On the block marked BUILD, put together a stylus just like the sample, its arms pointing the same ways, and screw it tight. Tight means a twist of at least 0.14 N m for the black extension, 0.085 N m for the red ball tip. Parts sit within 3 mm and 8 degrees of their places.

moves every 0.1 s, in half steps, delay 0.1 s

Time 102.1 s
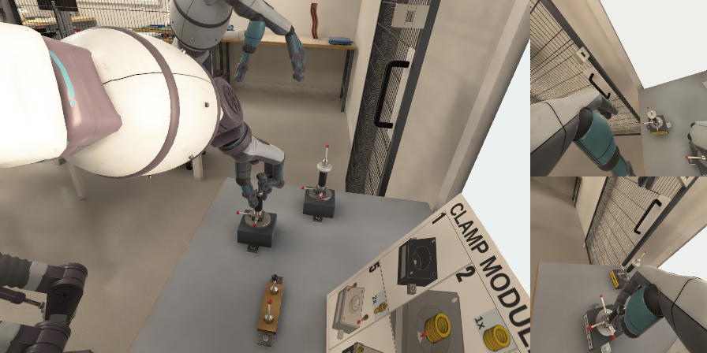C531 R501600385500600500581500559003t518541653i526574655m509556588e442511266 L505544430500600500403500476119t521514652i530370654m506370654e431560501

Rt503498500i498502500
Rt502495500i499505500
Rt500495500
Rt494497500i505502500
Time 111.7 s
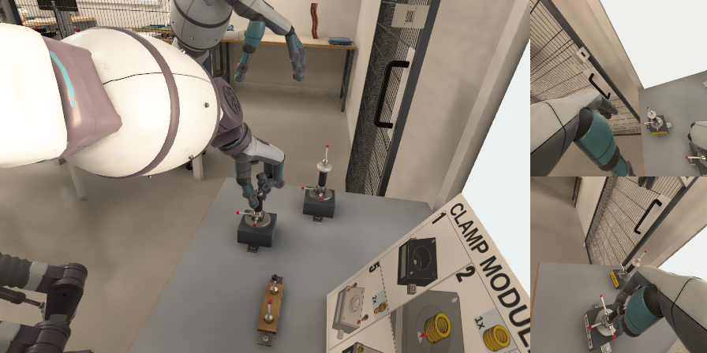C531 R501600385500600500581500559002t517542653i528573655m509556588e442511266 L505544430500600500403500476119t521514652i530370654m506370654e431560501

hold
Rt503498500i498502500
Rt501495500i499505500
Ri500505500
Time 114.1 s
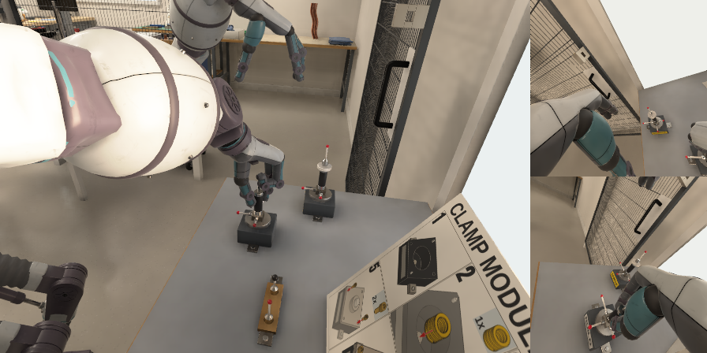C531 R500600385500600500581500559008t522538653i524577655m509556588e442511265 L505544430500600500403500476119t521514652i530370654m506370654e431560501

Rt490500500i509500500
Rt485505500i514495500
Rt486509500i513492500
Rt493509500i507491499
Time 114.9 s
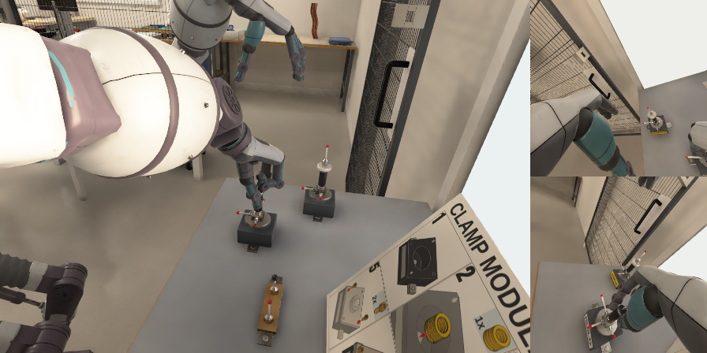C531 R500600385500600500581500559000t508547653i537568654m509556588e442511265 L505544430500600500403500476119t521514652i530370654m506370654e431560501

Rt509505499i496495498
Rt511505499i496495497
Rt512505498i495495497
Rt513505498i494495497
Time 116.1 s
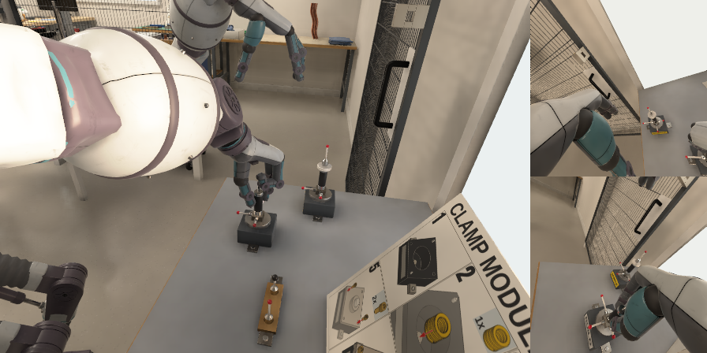C531 R500600385500600500581500559009t522537653i524578655m509556588e442511265 L505544430500600500403500476119t521514652i530370654m506370654e431560501

Rt487504500i512497500
Rt485508500i514493500
Rt490509500i510492500
Rt498509500i502491499
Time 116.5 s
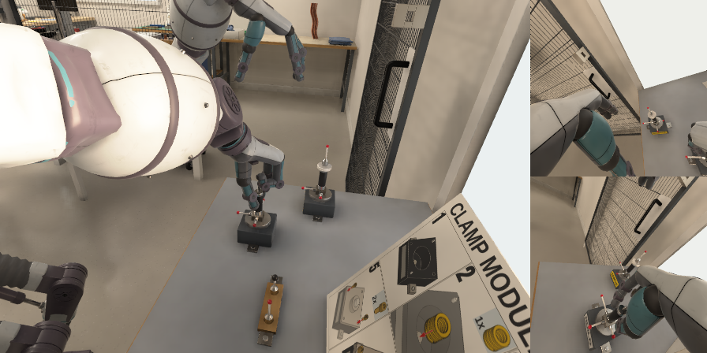C531 R500600385500600500581500559004t508541653i538574655m509556588e442511265 L505544430500600500403500476119t521514652i530370654m506370654e431560501

Rt506510500i496490498
Rt509510499i494489497
Rt509506499i495494498
Rt509505499
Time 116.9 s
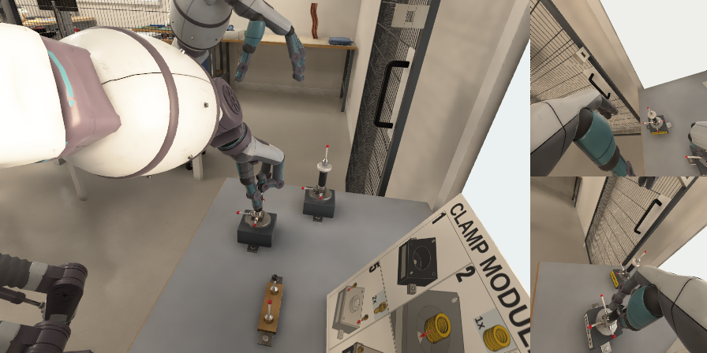C531 R500600385500600500581500559000t508547653i537567655m509556588e442511265 L505544430500600500403500476119t521514652i530370654m506370654e431560501

Rt510505499i496495498
Rt511505499i495495498
Rt513505498i494495497
Rt514505498i494495497
Rt515506498i494494497
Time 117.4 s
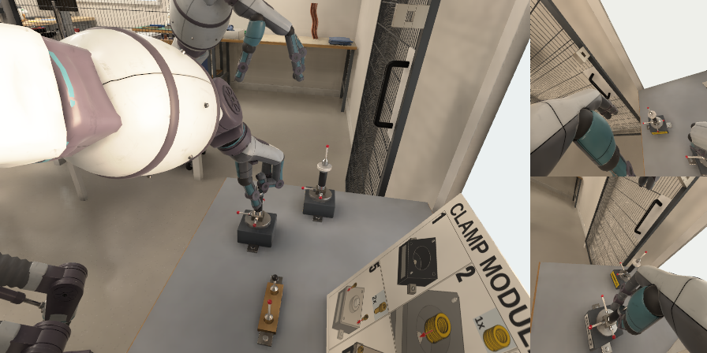C531 R500600385500600500581500559000t509545652i532570655m509556588e442511266 L505544430500600500403500476119t521514652i530370654m506370654e431560501

Rt516507498i495493497
hold
Rt509509498i499493498
Rt503502499i499500499
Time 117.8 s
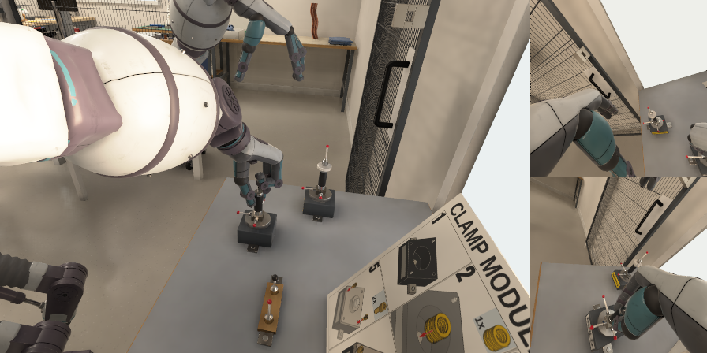C531 R500600386500600500580500559003t520541653i525572655m509556588e442511266 L505544431500600500403500476119t521514652i530370654m506370654e431560501

Rt501495500i498506500
Rt501494500i498507500
Rt499496500
Ri501502500
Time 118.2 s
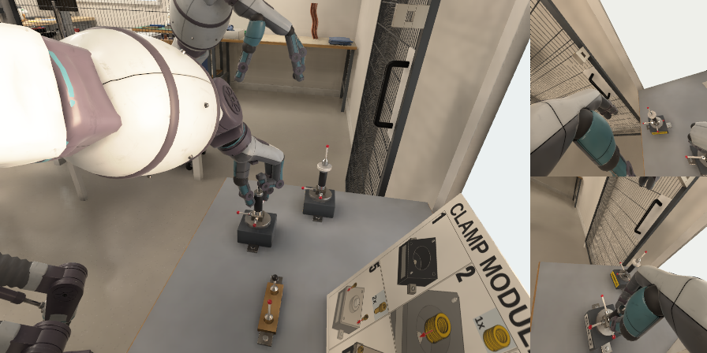C531 R501600385500600500581500559009t523537653i523578655m509556588e442511265 L505544430500600500403500476119t521514652i530370654m506370654e431560501

Rt499499500
Rt499500500i500501500
Ri499500500m500500501
Ri499500500m500499505
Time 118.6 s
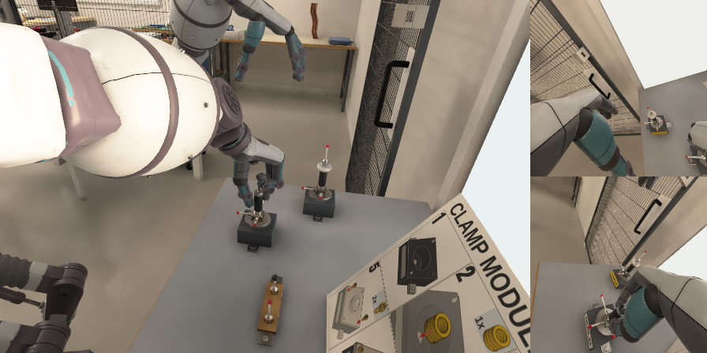C531 R500600385500600500581500559012t522535653i524580655m509556588e442511265 L505544430500600500403500476119t521514652i530370654m506370654e431560501

Rm500500503
Rt500498500i500502500m500500502
Rm500500501
R500502500
hold
R500504500
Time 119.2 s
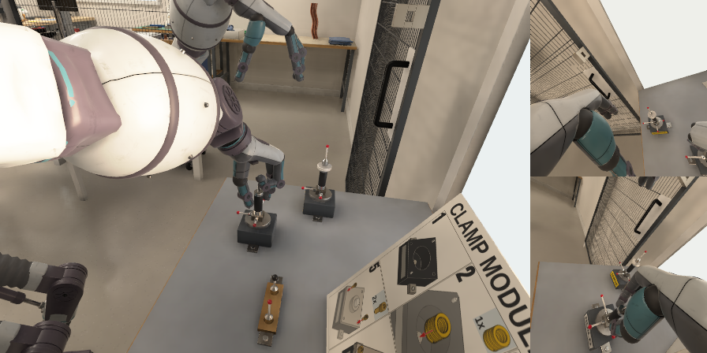C531 R500600385500600500581500559014t521534653i523582655m509555592e442511266 L505544430500600500403500476119t521514652i530370654m506370654e431560501

hold
hold
hold
R500502500
hold
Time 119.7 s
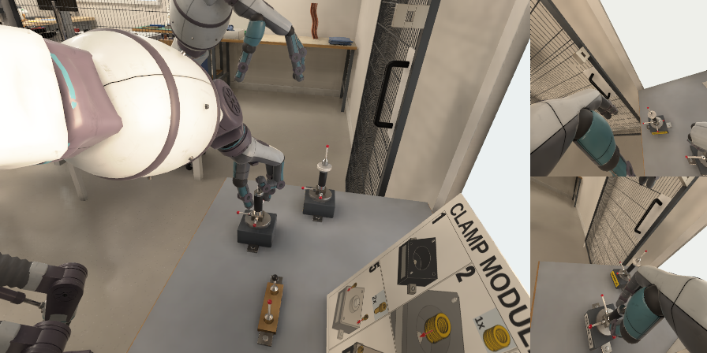C531 R500601385500600500581500559014t521534653i523582655m509555593e442511266 L505544430500600500403500476119t521514652i530370654m506370654e431560501

hold
R500502500
hold
hold
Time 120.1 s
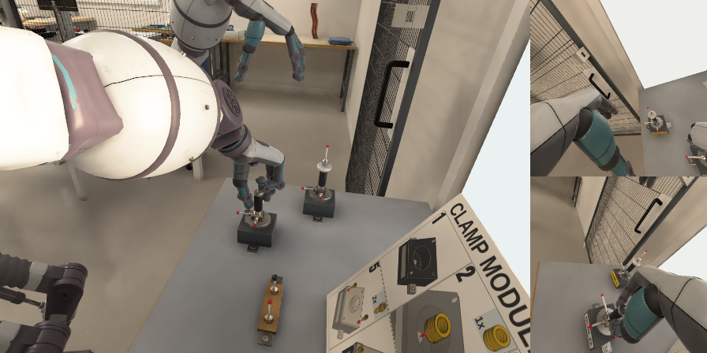C531 R500601385500600500581500559014t521533653i523582655m509555593e442511266 L505544430500600500403500476119t521514652i530370654m506370654e431560501

R500502497
hold
hold
hold
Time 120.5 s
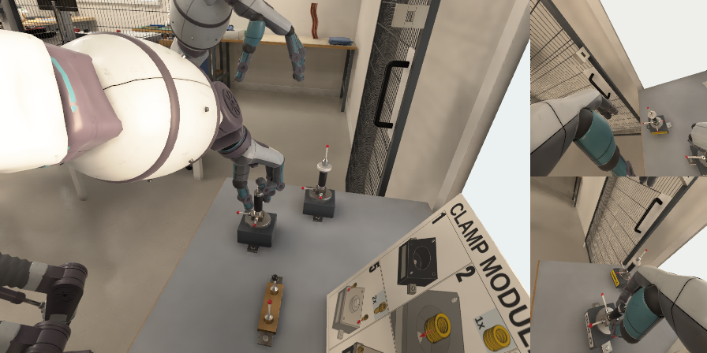C531 R500602385500600500581500559014t521533653i523582655m509555593e442512265 L505544430500600500403500476119t521514652i530370654m506370654e431560501

hold
R501498501
R501496501
R500494500
hold
R499496501
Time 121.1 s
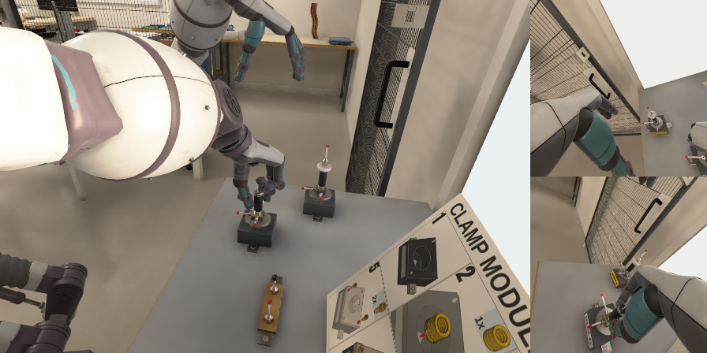C531 R501601385500600500581500559014t521533653i523582655m509555593e442511265 L505544430500600500403500476119t521514652i530370654m506370654e431560501

hold
hold
hold
Rt500501500i500498500
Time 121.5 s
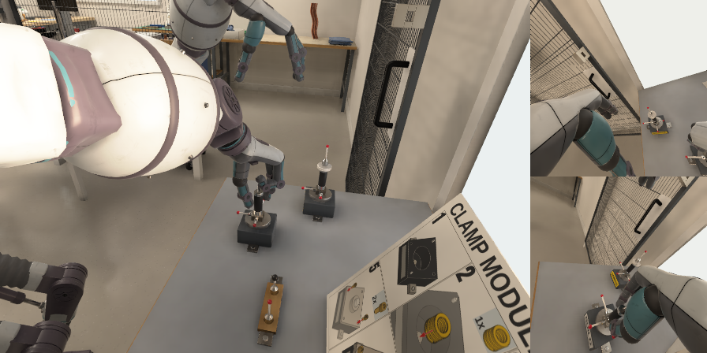C531 R500600385500600500581500559014t521533653i523582655m509555593e442511266 L505544430500600500403500476119t521514652i530370654m506370654e431560501

Rt500505500i500495500
hold
Ri501495500
Rt500503500i501495500
Rt500503500i500499500
Rt500503500
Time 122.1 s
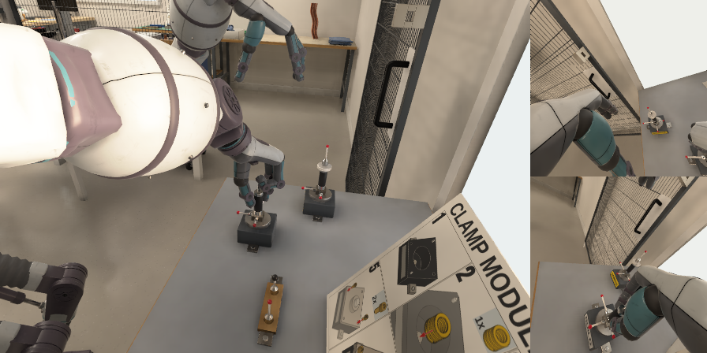C531 R500600385500600500581500559007t522539653i524576655m509555593e442511266 L505544430500600500403500476119t521514652i530370654m506370654e431560501

Rt500502500i500495499
Rt500505498i501491497m500499497
Rt501509497i502487496m500499496
hold
Rm500500496
Rm500500496
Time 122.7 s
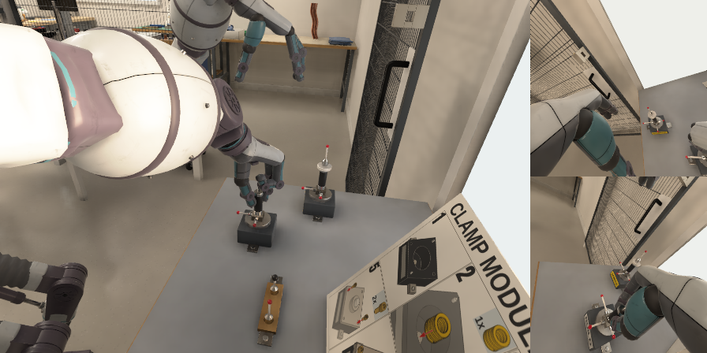C531 R501601385500600500581500559004t522540653i524575655m509554589e442511266 L505544430500600500403500476119t521514652i530370654m506370654e431560501

Rm500500496
Rm500500496
hold
Rm500500496
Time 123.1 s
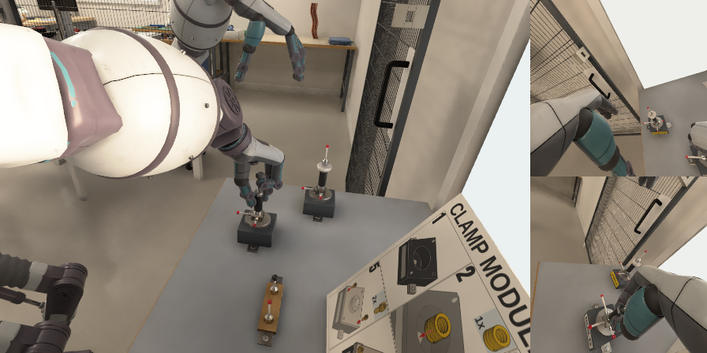C531 R501600385500600500581500559004t522540653i524575655m509554583e442511266 L505544430500600500403500476119t521514652i530370654m506370654e431560501

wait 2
Rm500501498
hold
R500498500
hold
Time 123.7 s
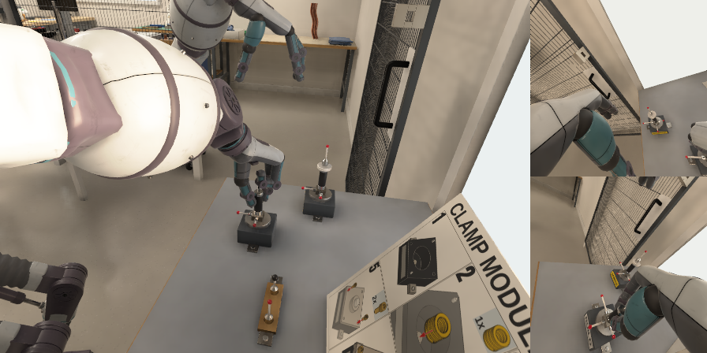C531 R501600385500600500581500559005t522540653i524575655m509555579e442511266 L505544430500600500403500476119t521514652i530370654m506370654e431560501

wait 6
R500500500500508500500
R500500500500520500500
R500498500500528500500
R500498500500532500500
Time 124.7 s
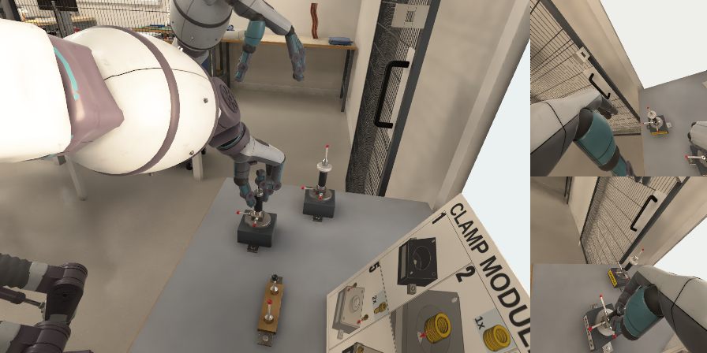C531 R501600385500600500586500552005t521540653i524575655m509555579e442510267 L505544430500600500403500476119t521514652i530370654m506370654e431560501

R500500500500534500500
R499498499499534499500t502507499i501491498
R499498499499534499500t504504499i501495499m500501500
R500500500499534499500t505506499i501494498
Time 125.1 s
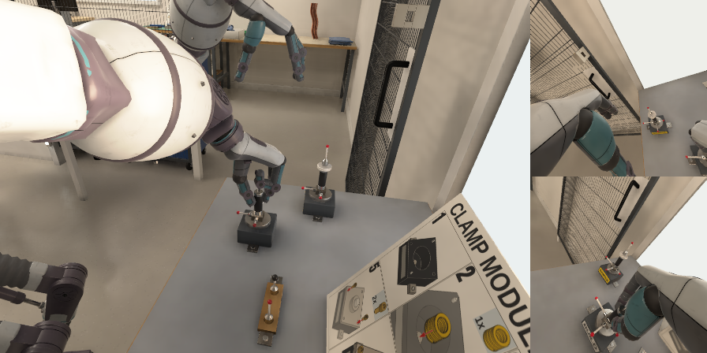C531 R501600385500600500595500531005t519540653i524574655m509555579e444508271 L505544430500600500403500476119t521514652i530370654m506370654e431560501

R499500501499534501500i501492498
R499500501499534501500t504508498
R500500500497534500500
R500500500499534499500t503509498i501491497
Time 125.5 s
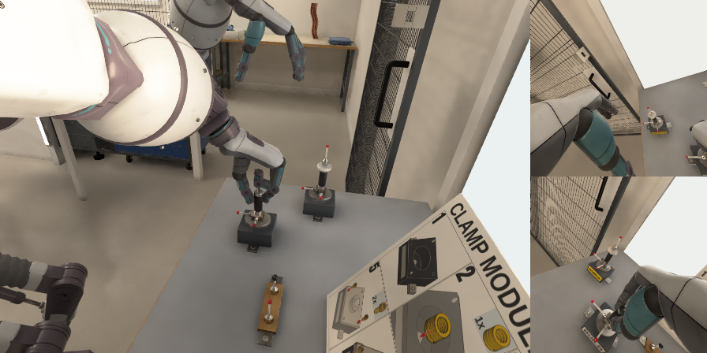C531 R501600386500600500600500508005t521539653i524574655m509556579e447505277 L505544430500600500403500476119t521514652i530370654m506370654e431560501

R500500500499534499500t503510498i501490497
R500500500500532500500i501491497
R500500497499532501500
R500500500497534500500
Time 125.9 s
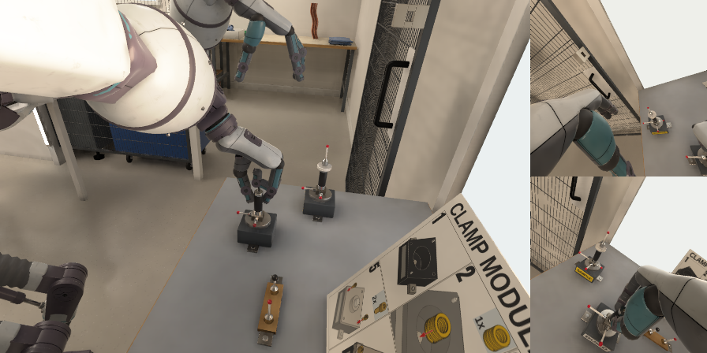C531 R501600386500600501599500485005t521540653i525573655m509556579e449502284 L505544430500600500403500476119t521514652i530370654m506370654e431560501

R501500501497534500500
R500500503499534499500
R501500501500526500500t505508498i500493498
R500500500500514500500t504507498i500495498
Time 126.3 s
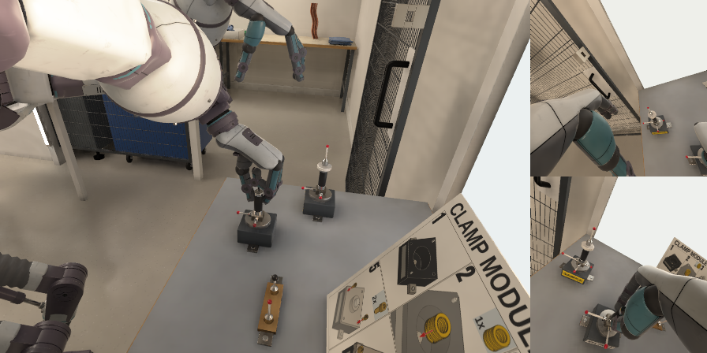C531 R501600386500600500593500462003t521541653i525573655m509556579e452500292 L505544430500600500403500476119t521514652i530370654m506370654e431560501

Ri500494498
Rt502506498
Rt502507498
R500500500t501506499i501495499
Rt500502500i500498500
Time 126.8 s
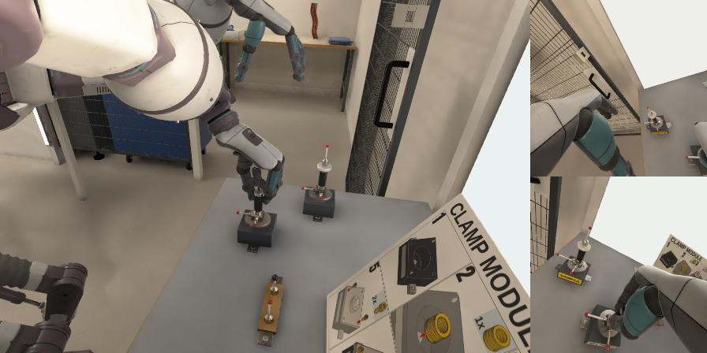C531 R501601386500600500591500459003t523541653i524573654m509556579e453499294 L505544430500600500403500476119t521514652i530370654m506370654e431560501

Rt500499500i500501500
hold
Rt500499500i500501500
Rt500499500i500501500
Rt500497500i499503500
Rt500496500i499505500
Rt500497500
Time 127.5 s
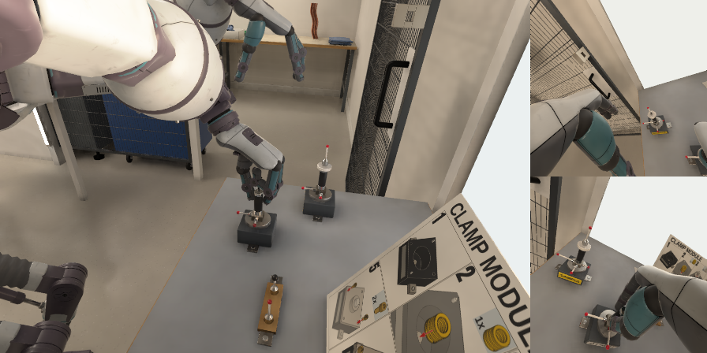C531 R501601386500600500591500459007t523538653i524575655m509556579e453499294 L505544430500600500403500476119t521514652i530370654m506370654e431560501

Ri500503500m500499503
Rt499500500i500502500m500499504
Rt499500500m500499509
Ri500501500m500500505
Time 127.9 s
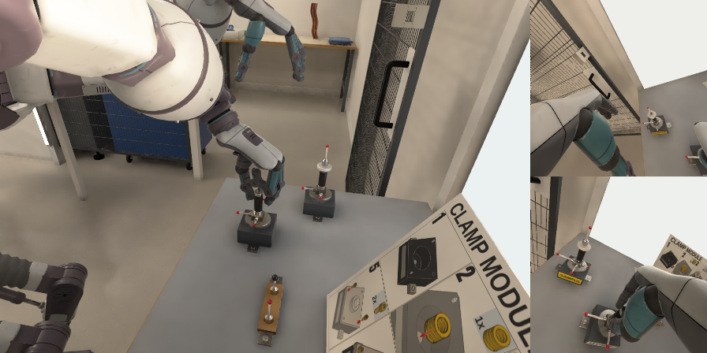C531 R501601386500600500591500459012t523535653i523580655m509555581e453499294 L505544430500600500403500476119t521514652i530370654m506370654e431560501

hold
Rm499500503
hold
Ri499501500
Rm500500503
Rm500500504
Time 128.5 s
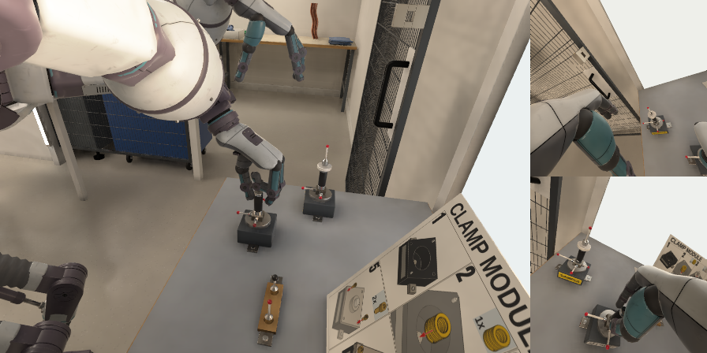C531 R501600386500600500591500459012t522535653i523581655m508555589e453499294 L505544430500600500403500476119t521514652i530370654m506370654e431560501

Rm500501504
Rm500500505
R500502500
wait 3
R501502501e506514494
Rm500501501
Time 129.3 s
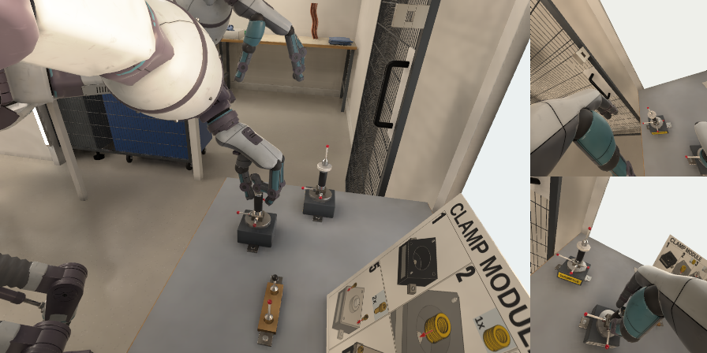C531 R501600386500600500591500459012t522535653i523582655m508554594e453499294 L505544430500600500403500476119t521514652i530370654m506370654e431560501

hold
hold
hold
R500500500500496500500m501500500
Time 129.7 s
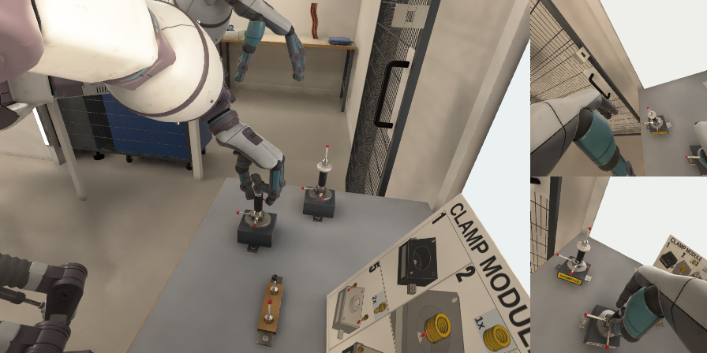C531 R501600386500600500591500459012t522535653i523582655m508555594e453501293 L505544430500600500403500476119t521514652i530370654m506370654e431560501

R501502499500476500500m500500499
R503502500500454500500
R503500497500440500500
R503498497501438501500
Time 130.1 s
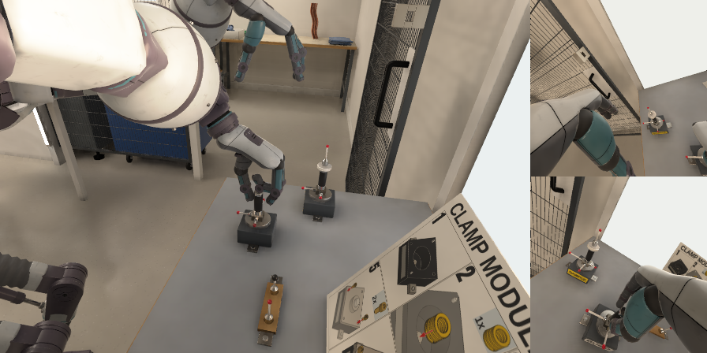C531 R501600386500600500598500479013t522535653i523582655m509555593e452502289 L505544430500600500403500476119t521514652i530370654m506370654e431560501

R503498497501438501500
R503500497503440500500t499500500
R503500497503440500500t499500500
R503500497503438500500
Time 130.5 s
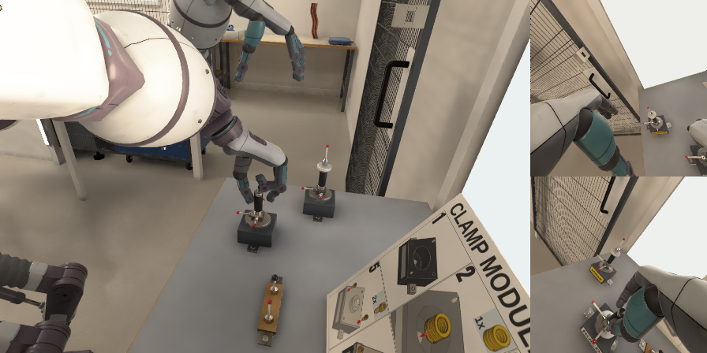C531 R502600386500600500598500521013t522534653i523582655m509555593e447505276 L505544430500600500403500476119t521514652i530370654m506370654e431560501

R503500497501438501500
R500500500500516500500
hold
R499498507
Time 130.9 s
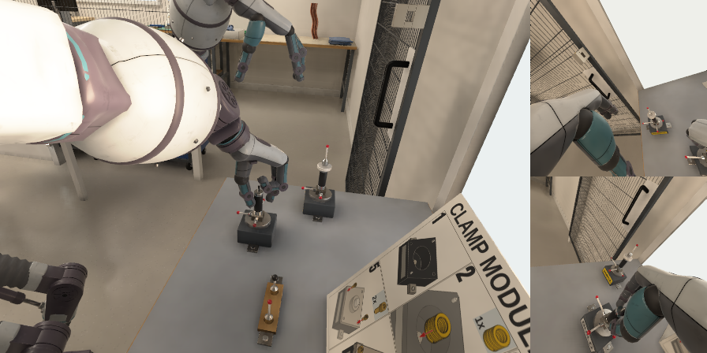C531 R502600385499600499590501543014t521534653i523582655m509555593e444508270 L505544430500600500403500476119t521514652i530370654m506370654e431560501

hold
hold
R501500499500504500500t501498500i500503500e503506500
R500500500500506500500t500493500i499506500
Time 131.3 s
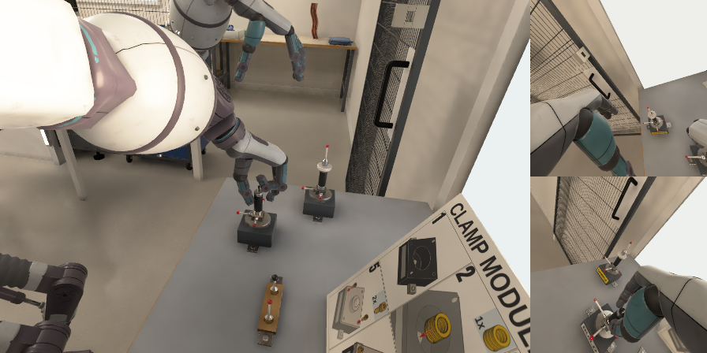C531 R502600386500600500595501530014t521534653i523582655m509555593e445506273 L505544430500600500403500476119t521514652i530370654m506370654e431560501

R500500500500508500500t500489500i499509500
R501500501500508500500t500493500
R500500500500510500500
R500500500500510500500
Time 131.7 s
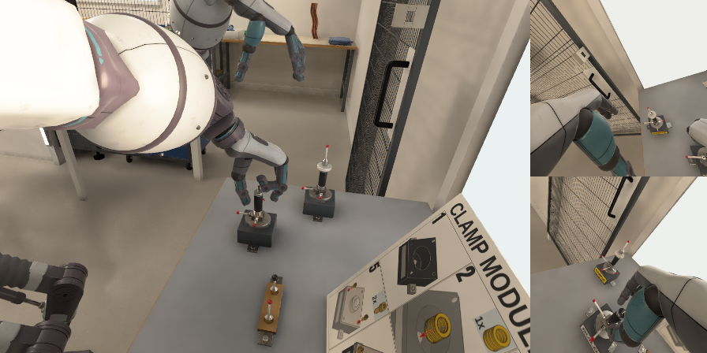C531 R502600386499600500597501525028t521525653i522590655m509555593e446507274 L505544430500600500403500476119t521514652i530370654m506370654e431560501

R500500500500508500500
R500500500500508500500
R500500500499508499500
hold
